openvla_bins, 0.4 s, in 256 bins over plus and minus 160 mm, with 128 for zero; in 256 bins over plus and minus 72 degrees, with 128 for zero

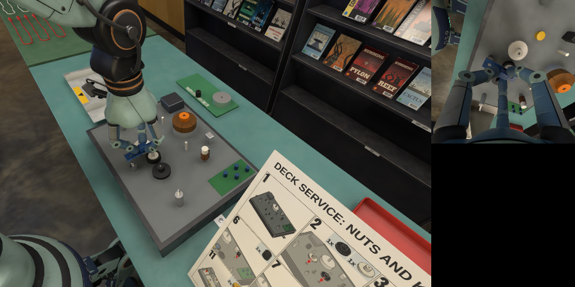R -160 3 497, -6 66 75, 78 -43 45, 16, tips 0 -16 146, 14 8 146, -14 7 145. Base. Camera 1295, 6 -66 -75

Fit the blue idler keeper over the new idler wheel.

128 132 132 128 127 127 23 128 128 128 128 128 128 128 128 128 128 128 128
